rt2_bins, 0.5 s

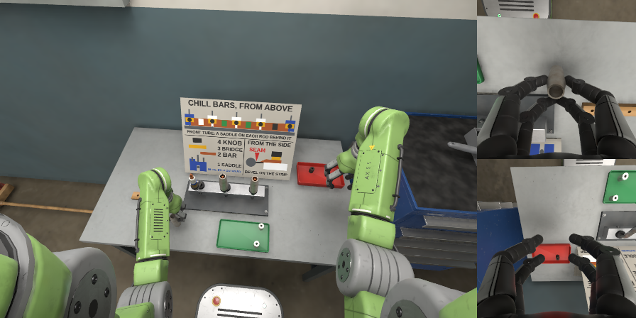R 473 -287 1024, 0 0 -100, -1 100 0, 40, tips 18 -28 147, 18 28 147, -18 28 146, -18 -28 146. L 390 275 825, 0 0 -100, -1 100 0, 22, tips 19 18 146, 18 -20 146, -18 -5 146, -18 5 146. Base. Head 5 55. Camera 105 6 1636, 57 5 -82, 9 -100 0

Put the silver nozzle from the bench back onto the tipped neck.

0 128 128 128 128 128 128 174 128 128 128 128 128 128 128 128 128 128 128 128 147 136 156 128 128 128 239 128 127 127 128 129 127 128 130 127 128 126 127 128 128 128 128 128
